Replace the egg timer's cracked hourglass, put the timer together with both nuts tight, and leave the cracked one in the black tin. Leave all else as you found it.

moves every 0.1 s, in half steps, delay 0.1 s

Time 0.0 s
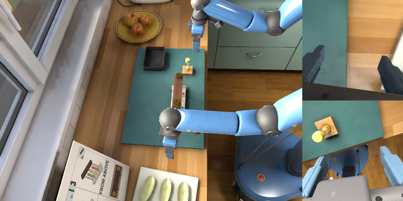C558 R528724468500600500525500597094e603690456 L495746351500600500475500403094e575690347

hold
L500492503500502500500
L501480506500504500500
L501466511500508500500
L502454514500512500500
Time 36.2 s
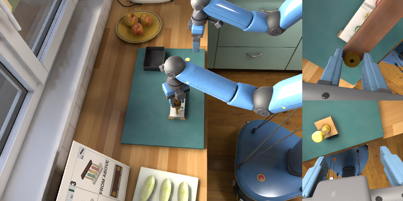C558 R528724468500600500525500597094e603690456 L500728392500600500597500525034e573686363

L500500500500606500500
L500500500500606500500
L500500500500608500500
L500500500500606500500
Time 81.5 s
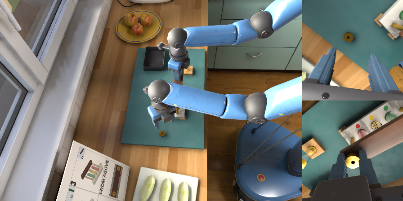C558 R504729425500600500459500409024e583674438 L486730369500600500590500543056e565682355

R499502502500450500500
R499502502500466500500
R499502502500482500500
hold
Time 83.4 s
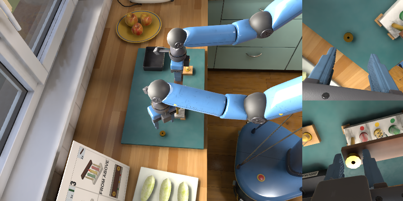C558 R504730426500600500480500402035e583674438 L486730369500600500590500543056e565682355

R500498500500586500500
R500500500500600500500
R502500501500606500500
R503500500500606500500
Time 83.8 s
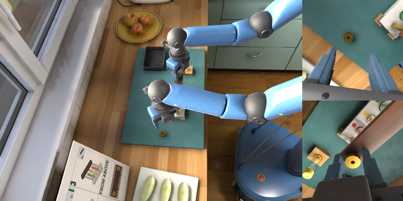C558 R504729425500600500433500426035e583674438 L486730369500600500590500543056e565682355

R500500500500608500500
R500500500500608500500
R500498500501606498500
R502498501501606498500
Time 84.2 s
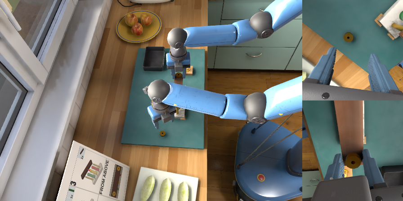C558 R504730425500600500400500499035e583674438 L486730369500600500590500543056e565682355

R500498500500606500500
R501500498500606500500
R503500500500606500500
R503500500500608500500
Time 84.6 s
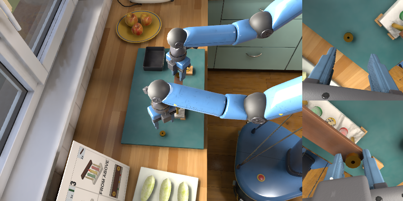C558 R504729425500600500438500579035e583674438 L486730369500600500590500543056e565682355

R500500500500606500500
R500498500500606500500
R500498500500606500500
R500500500500606500500
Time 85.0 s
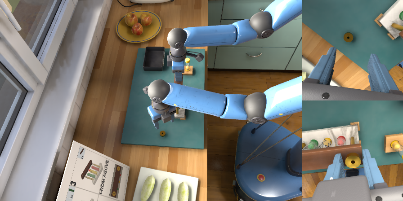C558 R504729425500600500515500599035e583674438 L486730369500600500590500543056e565682355

R500500500500606500500
R500500500500606500500
R502500501500608500500
R503498500500608500500
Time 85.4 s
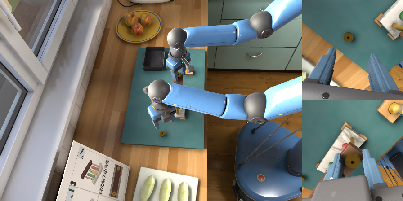C558 R504730425500600500582500557035e583674438 L486730369500600500590500543056e565682355

R501498498500606500500
R501500498500606500500
R500498500500606500500
R500498500500604500500
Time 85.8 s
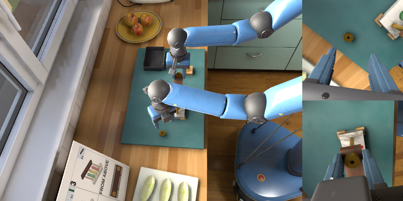C558 R504729425500600500598500479035e583674438 L486730369500600500590500543056e565682355

R500498500500594500500
R500500500500578500500
R500500500500560500500
R500500500500542500500
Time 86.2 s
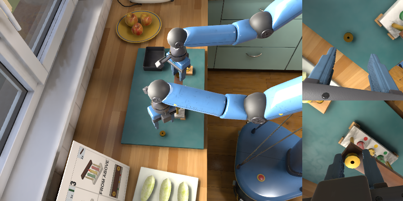C558 R504729425500600500566500424035e583674438 L486730369500600500590500543056e565682355

R500500500502522501500
hold
R503498500500500500500
R502498501
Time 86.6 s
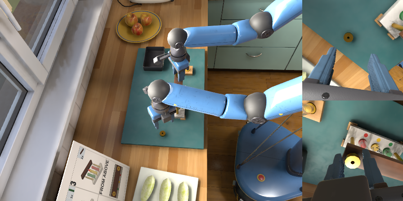C558 R504729425500600500543500410035e583674438 L486730369500600500590500543056e565682355

R500500500500500500465
hold
hold
hold
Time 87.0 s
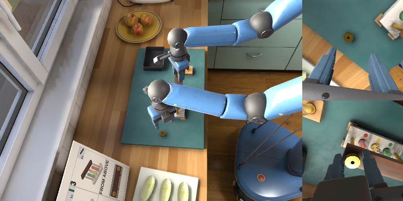C558 R504729425500600500543500410035e583674438 L486730369500600500590500543056e565682355

hold
hold
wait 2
R500498500500486500500
R502498501500472500500
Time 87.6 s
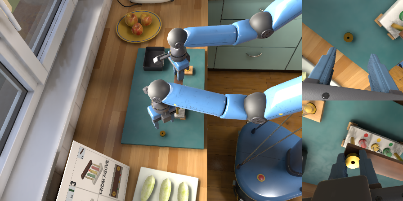C558 R504729426500600500543500410025e583674438 L486730369500600500590500543056e565682355

R502498501500456500500
R502500501500442500500
R502500501500428500500
R502500501500418500500
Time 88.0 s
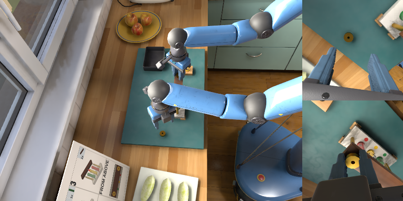C558 R504729426500600500575500434025e583675438 L486731369500600500590500543056e565682355

R500500500500414500500
R500498500500412500500
R500500500500412500500
R500500500500412500500
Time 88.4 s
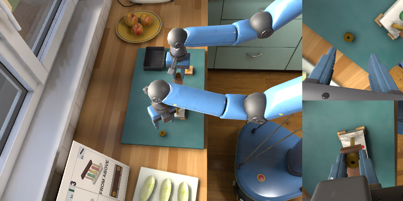C558 R504729426500600500600500493025e583674438 L486731369500600500590500543056e565682355

R503500500500412500500
R503500500500412500500
R502500501500412500500
R502498501500412500500
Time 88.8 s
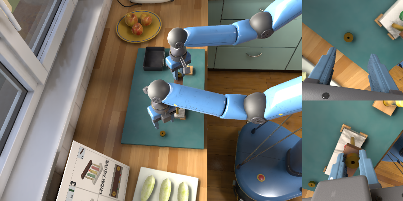C558 R504729426500600500582500557025e583675438 L486731369500600500590500543056e565682355

R502500501500412500500
R502500501500412500500
R502500501500414500500
R502500501500412500500
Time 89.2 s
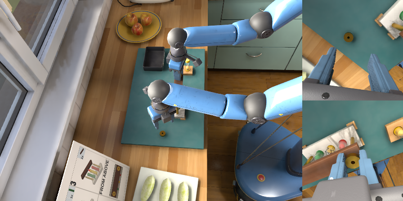C558 R504729425500600500529500596025e583674438 L486731369500600500590500543056e565682355

R502500501500412500500
R502500501500412500500
R502500501500412500500
R502500501500412500500
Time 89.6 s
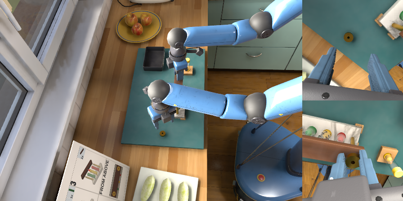C558 R504729425500600500462500593025e583674438 L486731369500600500590500543056e565682355

R502500501500412500500
R502500501500412500500
R502500501500412500500
R502500501500412500500
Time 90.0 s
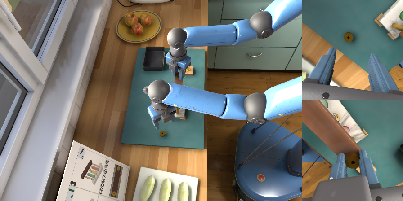C558 R504729425500600500413500549025e583674438 L486731369500600500590500543056e565682355

R502500501500412500500
R502500501500412500500
R502500501500412500500
R502500501500412500500
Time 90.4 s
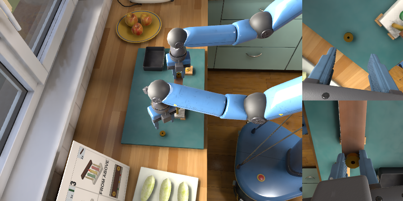C558 R504729425500600500400500492025e583674438 L486731369500600500590500543056e565682355

R502500501500412500500
R502500501500414500500
R500500500500412500500
R500500500500414500500
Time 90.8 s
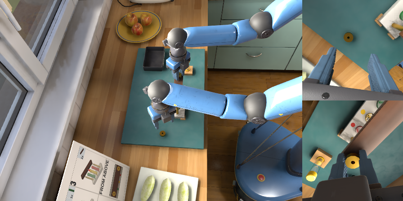C558 R504729425500600500433500426025e583674438 L486731369500600500590500543056e565682355

R500500500500424500500
R499500502500436500500
R500500500500450500500
R500500500500464500500
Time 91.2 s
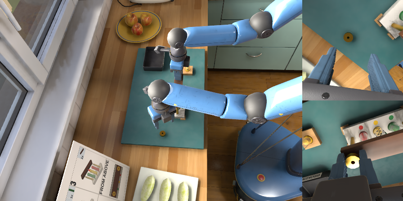C558 R504729425500600500481500402025e583674438 L486730369500600500590500543056e565682355

R500500500500482500500
hold
hold
R500500500500500500514
R500500500500500500510
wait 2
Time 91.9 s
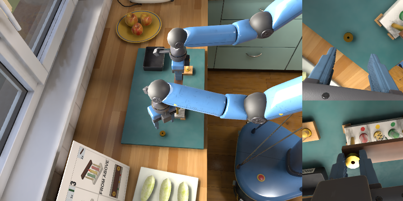C558 R504729425500600500493500400025e583674438 L486730369500600500590500543056e565682355

hold
hold
hold
hold
R502500501500516500500
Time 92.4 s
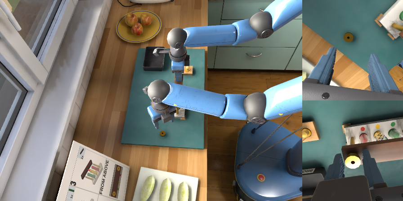C558 R504729425500600500492500400035e583674438 L486731369500600500590500543056e565682355

R502500501500534500500
R500500500500552500500
R500500500500568500500
R501500498500586500500
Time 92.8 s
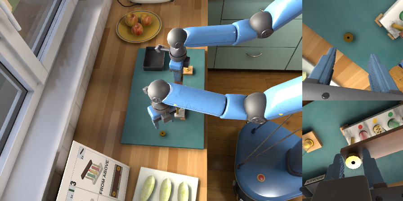C558 R504729426500600500462500407035e583674438 L486730369500600500590500543056e565682355

R501498498500600500500
R500498500500606500500
R500500500500608500500
R502500501500608500500
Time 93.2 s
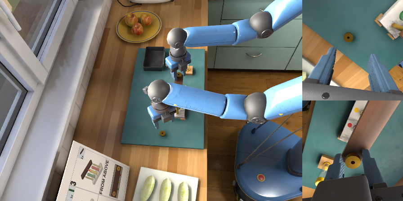C558 R504729425500600500414500450035e583674438 L486730369500600500590500543056e565682355

R502500501500606500500
R500498500500606500500
R500498500500606500500
R500498500500606500500
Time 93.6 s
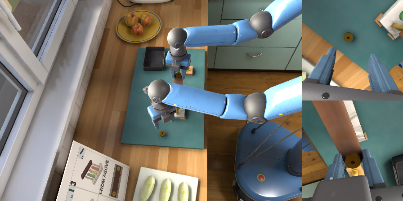C558 R504729426500600500408500538035e583674438 L486730369500600500590500543056e565682355

R502500501500606500500
R502500501500608500500
R500500500500606500500
R500498500500606500500
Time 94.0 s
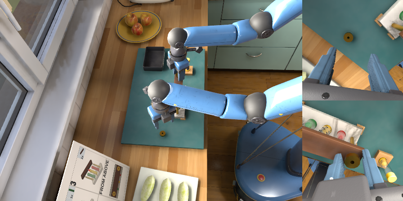C558 R504729426500600500465500594035e583675438 L486730369500600500590500543056e565682355

R501498498500608500500
R501500498500606500500
R501500498500606500500
R500500500500608500500
